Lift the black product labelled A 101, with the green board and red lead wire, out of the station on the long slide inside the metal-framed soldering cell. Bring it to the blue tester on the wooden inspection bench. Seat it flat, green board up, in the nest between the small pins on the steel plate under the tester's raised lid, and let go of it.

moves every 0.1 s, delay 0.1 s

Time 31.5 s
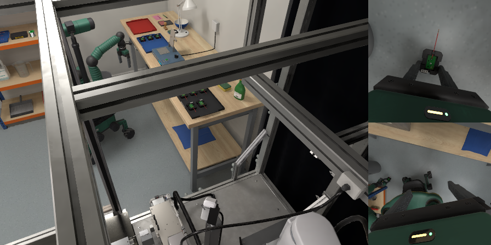C543 R362821782500600500576500435110e309783733 L222999897504600500491501400054e218883874

L509446500
L512443501
L514443501
L515444502499499500500
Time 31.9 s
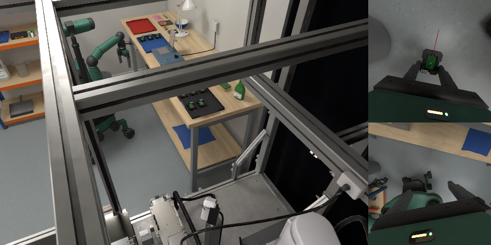C543 R362821782500600500576500435110e309783733 L227999897504600500491501400054e222860878

L517445502499497500500
L518445503499497500500
L519445503499497500500
L521446503499497499500
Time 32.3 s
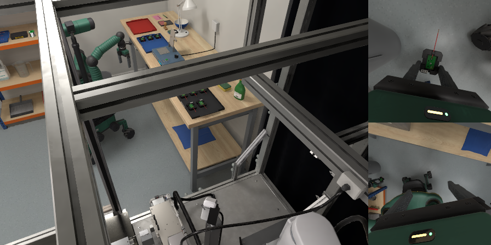C543 R362821782500600500576500435110e309783733 L234982899503600500495500400054e227839876

L522447503500497499500
L523447502500498500500
L523447500499497500500
L524447498499497500500e515461477
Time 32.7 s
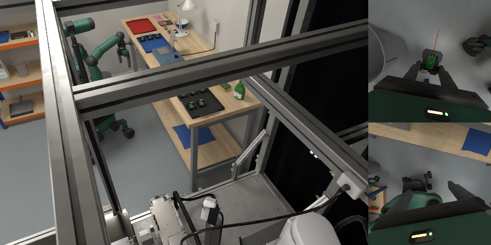C543 R362821782500600500576500435110e309783733 L243960900503600500500500400054e233820868

L524447496499497499500e514463474
L525447495499498499500e512465471
L525448493499498500500e510468470
L526448492500497500500
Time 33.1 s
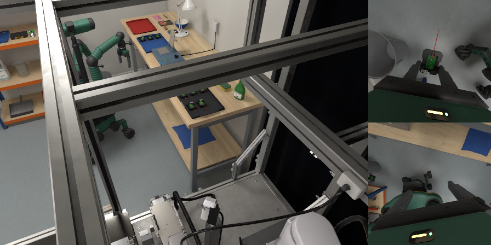C543 R362821782500600500576500435110e309783733 L253939898504600500503500400054e239805856

L525448492500497500500
L525448491499497500500
L526448490499497500500
L526448490499497499500
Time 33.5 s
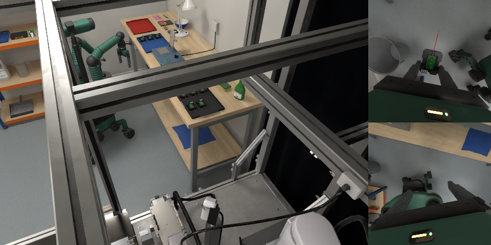C543 R362821782500600500576500435110e309783733 L263918895503600501508501400054e242794842

L526449489499497499500
L526449488499497500500
L526449488
L526449488500498500500
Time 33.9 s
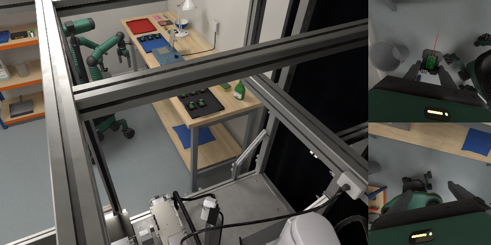C543 R362821782500600500576500435110e309783733 L274897890503600501512500401054e245788829

L526449488500497499500
L526449487499497499500
L526449487499497500500
L526449487499497500500
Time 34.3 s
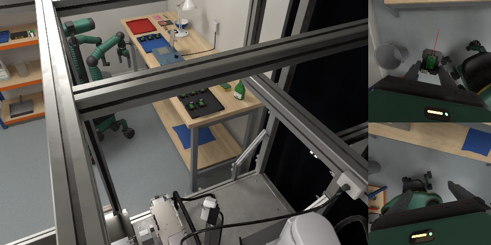C543 R362821782500600500576500435110e309783733 L286874885504600501517501401054e246785819

L526449487499497500500
L526450486499497500500
L526450486500497500500
L525450486500497500500
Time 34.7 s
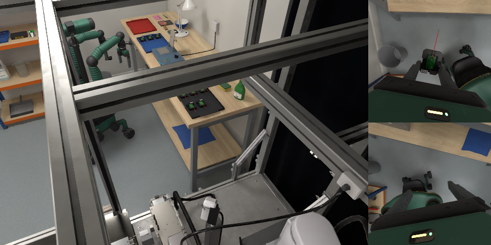C543 R362821782500600500576500435110e309783733 L295856880503600501521500402054e247785816

L524451486
L522457487499498500500
L518465490499498499500
L510479494
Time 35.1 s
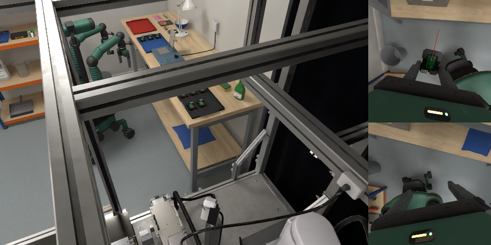C543 R362821782500600500576500435110e309783733 L304839875503600501524500403054e249785818

hold
L500498499500500500500
hold
hold
R499498499
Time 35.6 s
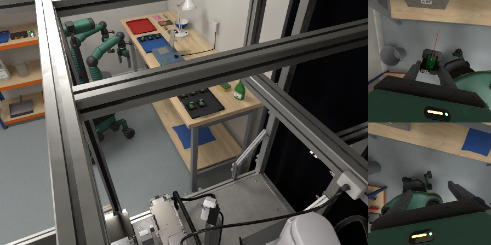C543 R362821782500600500576500435110e309783733 L305837875504600501524500403054e250786819

R499495499e500496500 L499495500e499496501
R500491499e500491500 L499490500e499491501
R500486499e500486500 L499485499e500486500
R499482499e500483500 L500482499e500483500
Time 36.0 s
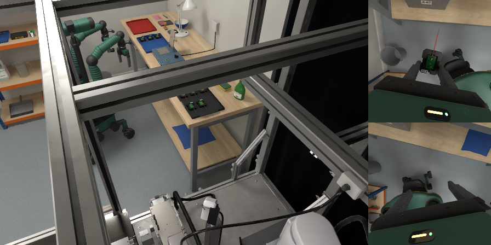C543 R362818782500600500576500435110e309780733 L305834875504600501524500403054e250782819

R499478499e500480501 L500478499e500480501
R499475500e501478501 L500474500e501479501
R500472500e502478502 L499471500e501479501
R500474499e502478501 L499474499e500479501
